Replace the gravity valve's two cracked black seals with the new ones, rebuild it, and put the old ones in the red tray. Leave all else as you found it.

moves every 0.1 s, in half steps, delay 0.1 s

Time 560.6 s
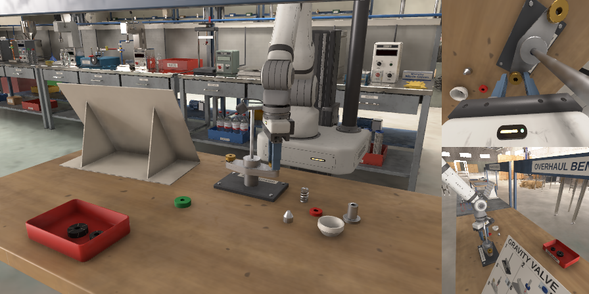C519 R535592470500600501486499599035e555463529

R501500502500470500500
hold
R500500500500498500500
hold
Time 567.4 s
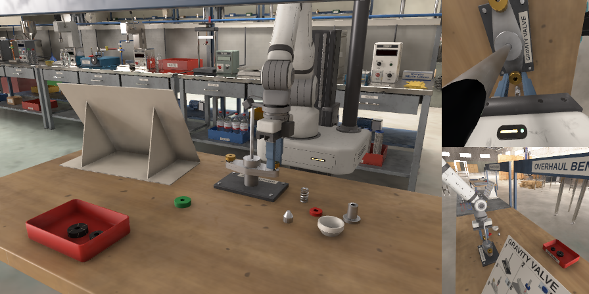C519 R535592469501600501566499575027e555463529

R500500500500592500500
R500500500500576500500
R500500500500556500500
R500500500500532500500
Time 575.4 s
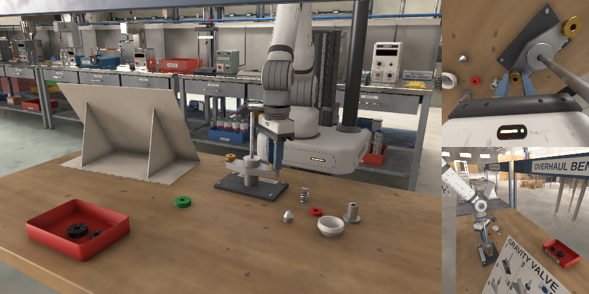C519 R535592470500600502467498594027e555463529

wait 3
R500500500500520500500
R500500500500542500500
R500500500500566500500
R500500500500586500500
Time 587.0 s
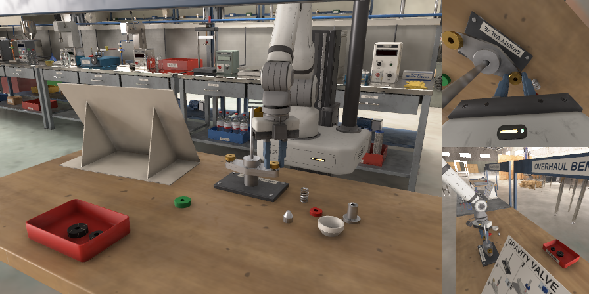C519 R534592469502600500599498516027e555463528

hold
hold
hold
hold
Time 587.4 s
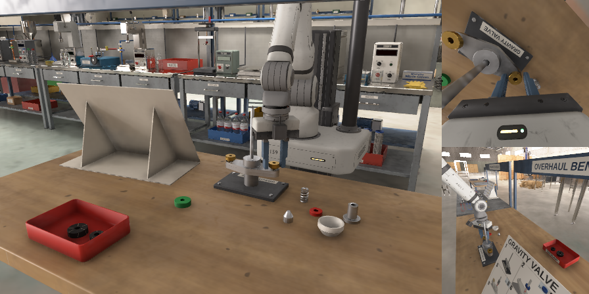C519 R534593469502600500599498516035e555463528

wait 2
R500498500500480500500
R500498500500458500500
R500500500500432500500
R500500500500414500500
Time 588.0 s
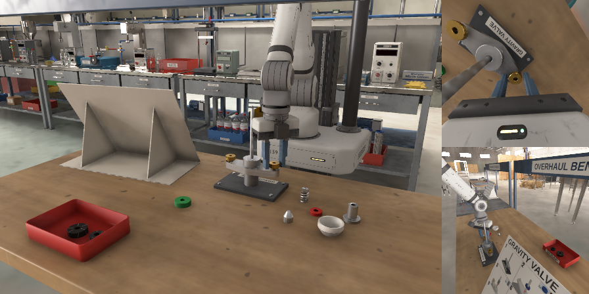C519 R534592469502600500594498535035e555463528

R500500500500406500500
R501498502500404500500
R501500502500404500500
R500500500500404500500
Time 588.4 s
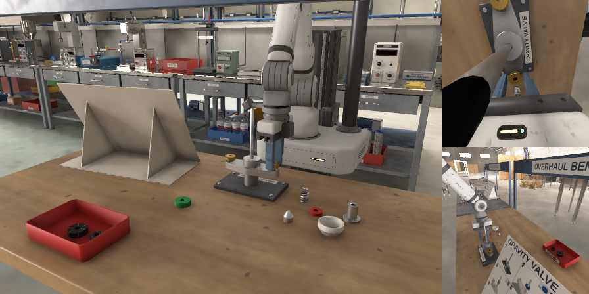C519 R535592469501600501551498586035e555463528

R500500500500404500500
R498500501500408500500
R498500501500424500500
R500500500500444500500
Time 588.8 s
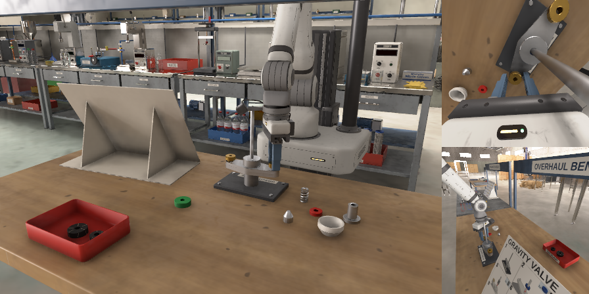C519 R535592470500600501486499599035e555463529

R502500499500470500500
hold
R500500500500498500500
hold
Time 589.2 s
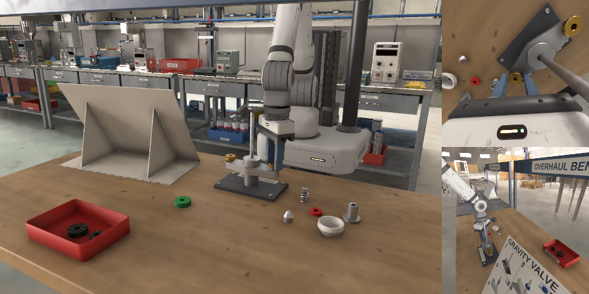C519 R535592470500600501468499595035e555463528

hold
R500500500500500500465
hold
hold
hold
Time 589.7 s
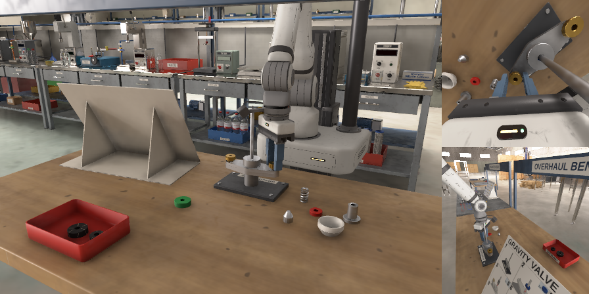C519 R535593470500600501467499594028e555463528

R500498500
hold
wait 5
R500496500500520500500
R500496500500542500500
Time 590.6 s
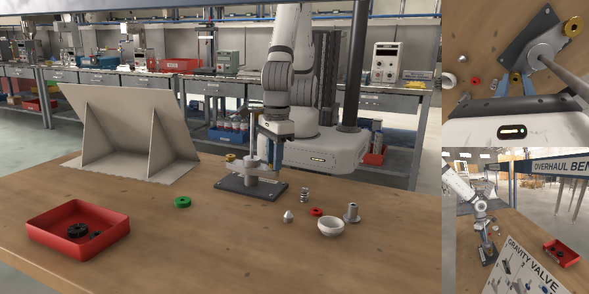C519 R535593470500600501468499595026e555463528

R500496500500568500500
R499496498500586500500
R499496498500594500500
R500496500500596500500
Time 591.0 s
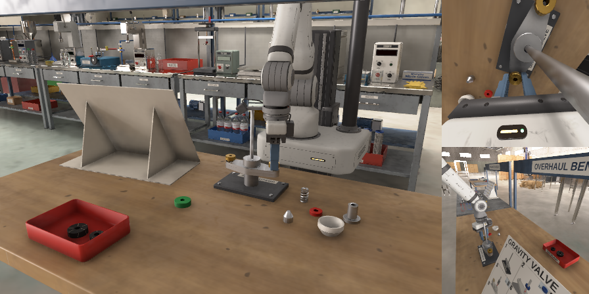C519 R535593469501600501520498598026e555463528

R500496500500596500500
R500496500500596500500
R500496500500596500500
R500496500500594500500
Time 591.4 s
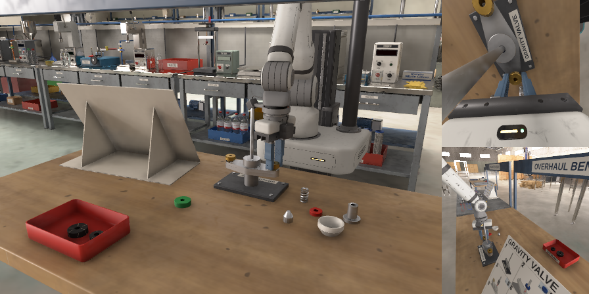C519 R535593469501600501578498563026e555463528

R500496500500578500500
R500496500500556500500
R500496500500530500500
hold
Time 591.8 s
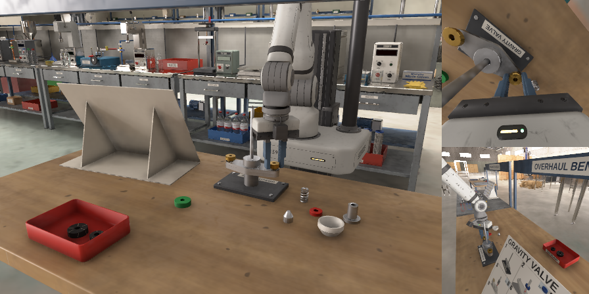C519 R534593469502600500598498518026e555463528

R500496500500502500500
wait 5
R500494500
hold
hold
R500500500
hold
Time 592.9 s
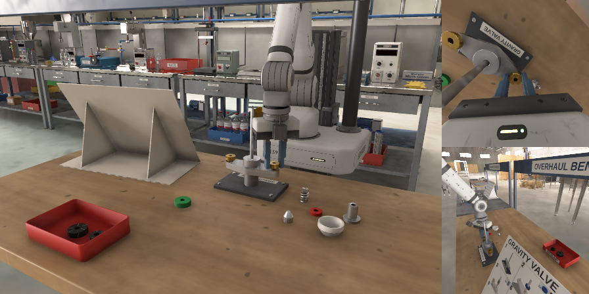C519 R534593469501600500599499516026e555463528

hold
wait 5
R500500500500500500514
R500500500500500500509
hold
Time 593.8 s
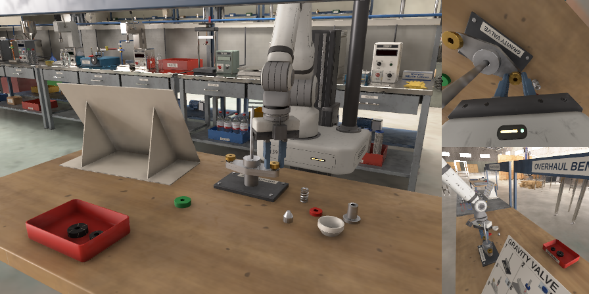C519 R534593469501600500599499516026e555463528

hold
hold
hold
hold
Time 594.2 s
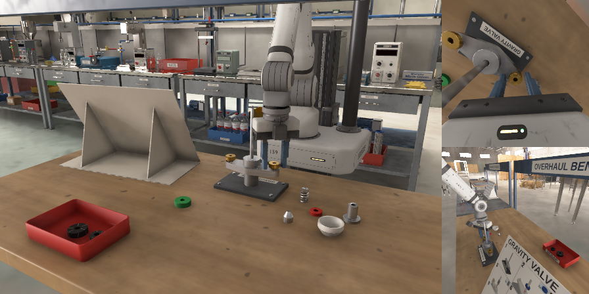C519 R534593469501600500599499516037e555463528

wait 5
R500502500
hold
hold
hold
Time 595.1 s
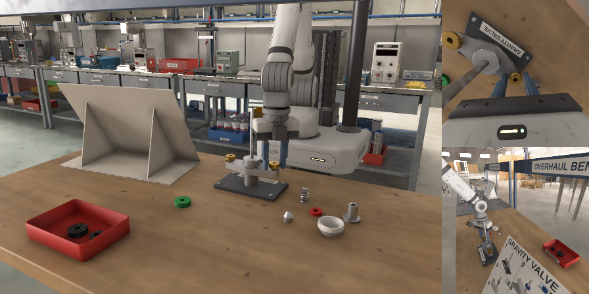C519 R534593469501600500599499516035e555463528

R500498500500480500500
R500496500500458500500
R500496500500434500500
R500498500500416500500
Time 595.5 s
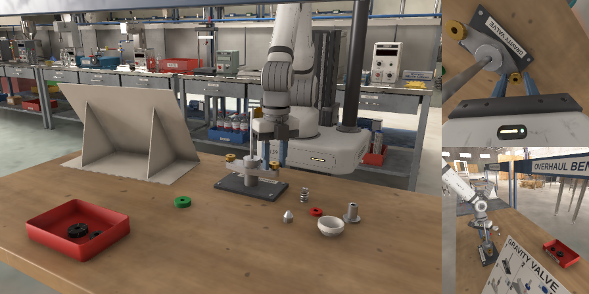C519 R534593469501600500594499535035e555463528

R500500500500406500500
R500500500500404500500
R500498500500402500500
R500498500500402500500
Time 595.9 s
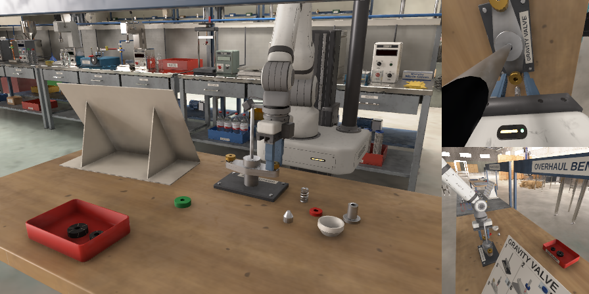C519 R535593469501600501551499586035e555463528

R498500501500404500500
R498500501500408500500
R500500500502424499500
R500500500502444499500
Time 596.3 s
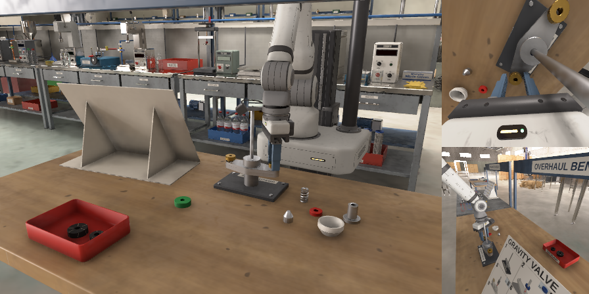C519 R535592470500600501486499599035e555463529

R500500500500470500500
hold
R501500502500498500500
hold
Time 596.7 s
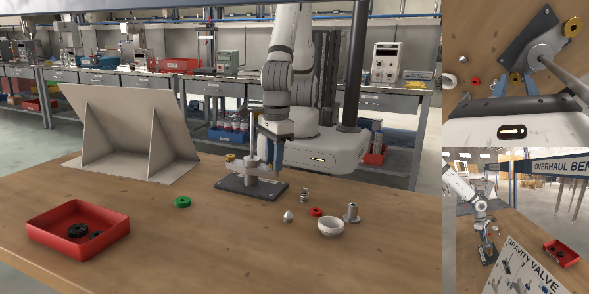C519 R535592470500600501468499595035e555463528

R500500500
R500498500500502500465
hold
R500500500
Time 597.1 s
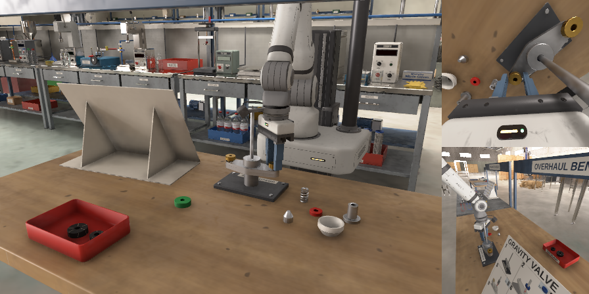C519 R535592470500600502468498595029e555463528

hold
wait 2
R500500500500518500500
R500500500500542500500
R500500500500566500500
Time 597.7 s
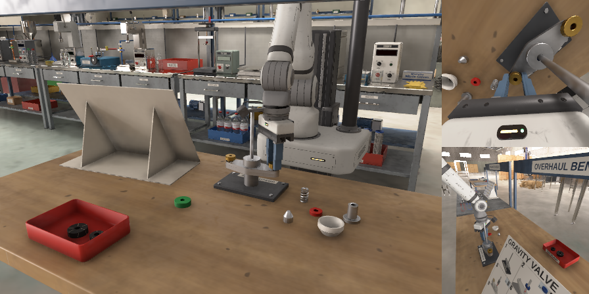C519 R535592470500600502472498596027e555463528

R500500500500584500500
R500500500500594500500
R500500500500596500500
R500500500500596500500
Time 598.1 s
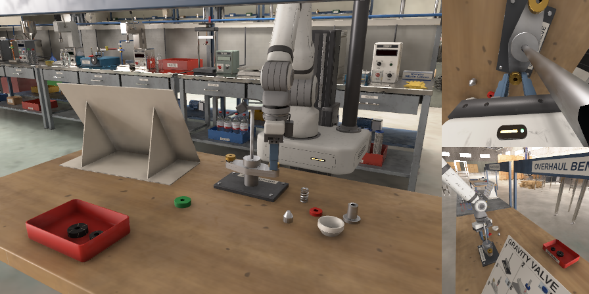C519 R535592469501600501528498596027e555463528

R500500500500598500500
R500500500500598500500
R500500500500592500500
R500500500500576500500
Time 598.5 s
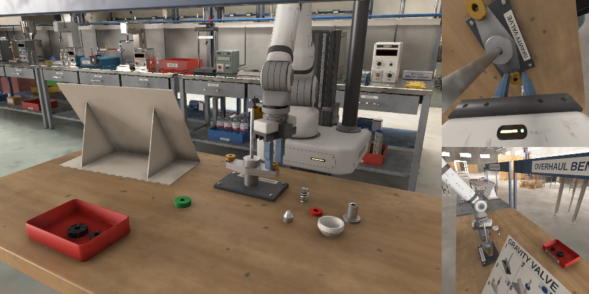C519 R534592469502600500583498555027e555463528

R500500500500556500500
R499500498500532500500
hold
hold
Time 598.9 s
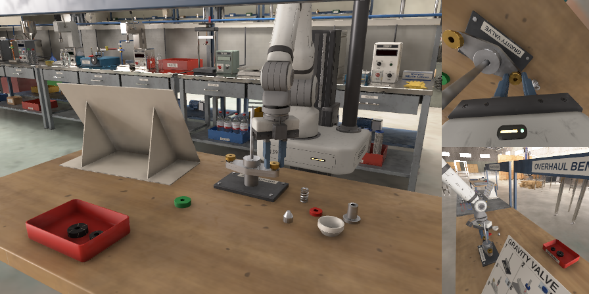C519 R534593469502600500599498516027e555463529

hold
R499500498500498500515
R499500498500498500508
hold
hold
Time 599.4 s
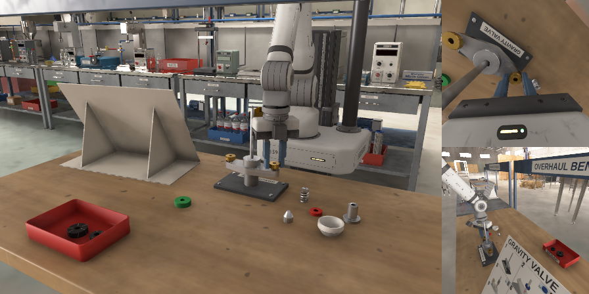C519 R534592469502600499599498516033e555463528

R501500502
hold
hold
hold
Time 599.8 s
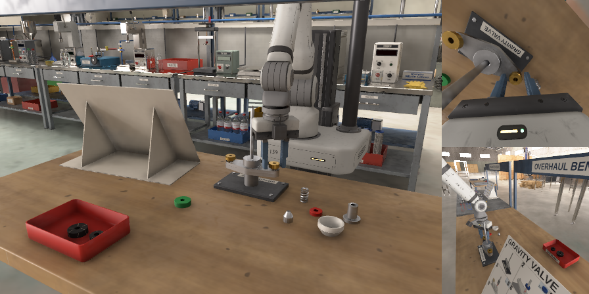C519 R534593469502600500599498516035e555463528

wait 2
R500500500500482500500
R500500500500458500500
R500500500500434500500
R500498500500416500500
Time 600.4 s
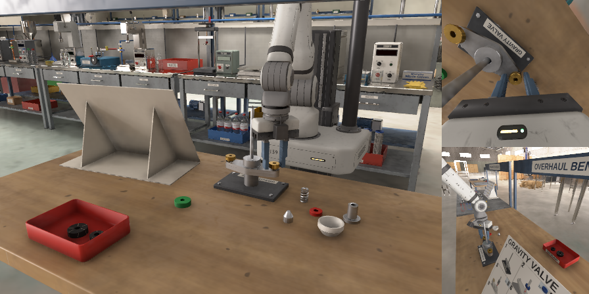C519 R534593469502600500596498530035e555463528

R500498500500406500500
R500500500500404500500
R500500500500404500500
R500500500500404500500
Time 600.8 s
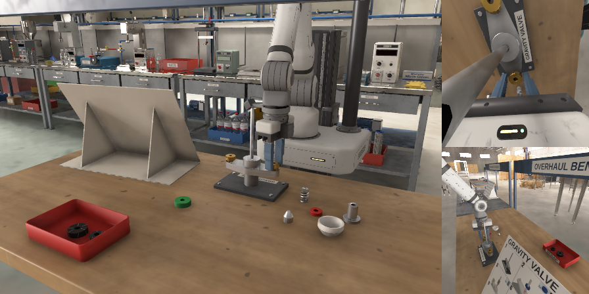C519 R535593469501600501559499581035e555463528

R500500500500404500500
R500500500500406500500
R500500500500422500500
R501500502500444500500
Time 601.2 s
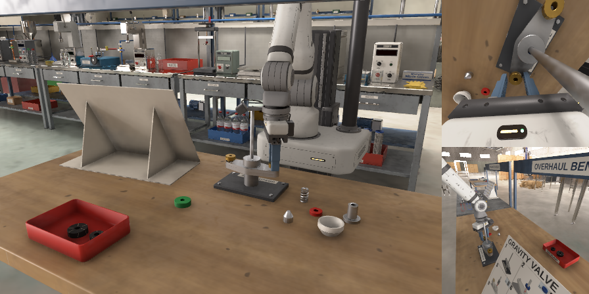C519 R535593470500600501493499600035e555463528

R501500502500470500500
hold
hold
R498498501500500500465
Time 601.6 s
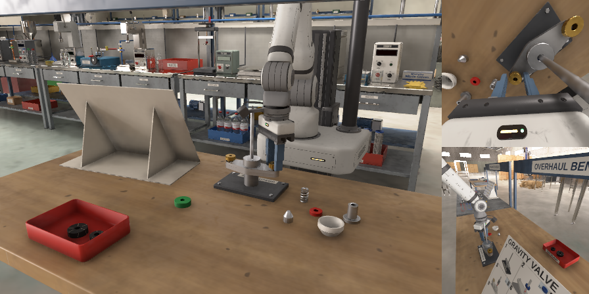C519 R535593470500600501467499594035e555463528

hold
R500500500
hold
hold
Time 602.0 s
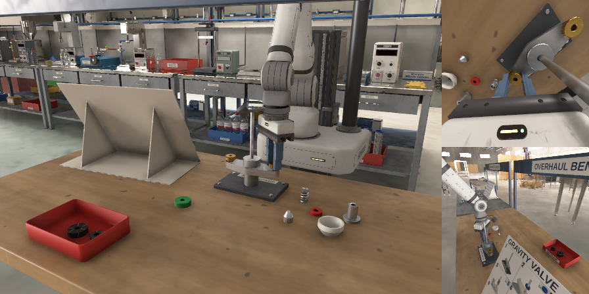C519 R535592470500600501467499594027e555463529

hold
R500500500500520500500
R500500500500542500500
R500500500500568500500
